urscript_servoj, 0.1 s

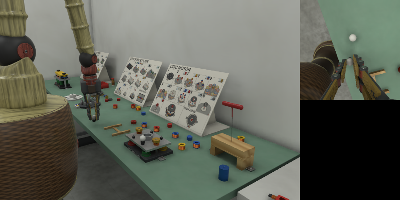R joints -34 1 50 116 0 12 130, 313 193 51, 1 1 -100, 99 -11 1, 19. Torso joints 260. Base. Camera 98 -934 449, 40 87 -28, 91 -42 -1
servoj([-0.5964, 0.0090, 0.8765, 2.0297, 0.0048, 0.2106, 2.2683])
rq_move(218)
set_torso([0.260])
set_base([0.000, 0.000, 0.0000])

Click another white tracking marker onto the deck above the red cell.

servoj([-0.4765, -0.0444, 0.8486, 2.0807, 0.0058, 0.2473, 2.0551])
rq_move(255)
set_base([0.000, 0.000, 0.0001])
